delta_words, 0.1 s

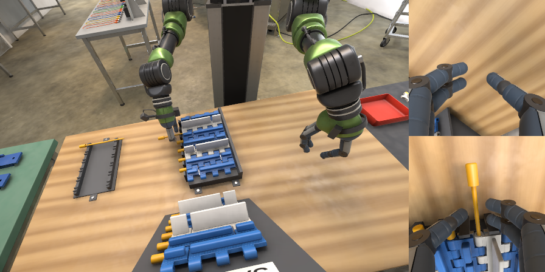R -172 532 462, -2 100 8, -17 -8 98, 23, tips 0 -21 146, 12 20 146, -12 20 146. L 270 455 302, -7 100 6, 76 9 -64, 25, tips 0 22 145, 12 -20 146, -12 -21 147. Base. Camera 576, -8 77 64, 100 10 0

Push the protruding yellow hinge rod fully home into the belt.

R left 10 near 3 open 1t500500500i500500500m500500500 L right 0 open 1t500500500i500500500m500500500 B500500500
